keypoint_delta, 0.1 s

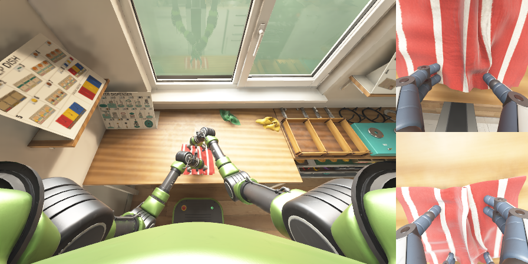R -10 911 418, 1 100 0, 100 -1 -1, 79, tips 0 -49 145, 12 48 147, -12 48 147. L -7 910 261, -1 100 0, 100 1 0, 79, tips 0 49 145, 12 -48 147, -12 -47 147. Base. Head 0 58. Camera 1708, 0 85 53, 100 0 0

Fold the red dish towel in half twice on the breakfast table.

R500502500455502500548499499t500469498i500523500m500531497 L500501500545501500453498500t500528499i500477500m500475500 B500500500
